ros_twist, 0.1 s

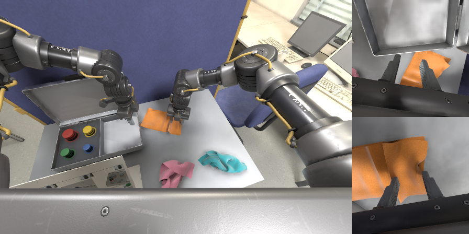R 515 -7 36, 2 9 -100, -18 -98 -9, 47. L 473 205 131, 0 1 -100, 100 -5 0, 40. Base. Head 0 56. Camera 121 0 670, 56 0 -83, 0 -100 0

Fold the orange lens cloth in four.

right_twist: {linear: {x: -0.024, y: 0.069, z: 0.022}, angular: {x: -0.13, y: 0.04, z: -0.05}}
right_gripper: {position: 0.047}
left_twist: {linear: {x: 0.000, y: 0.000, z: 0.000}, angular: {x: 0.00, y: 0.00, z: 0.00}}
left_gripper: {position: 0.040}
cmd_vel: {linear: {x: 0.000, y: 0.000}, angular: {z: 0.00}}
head: {pan: 0.00, tilt: 0.00}
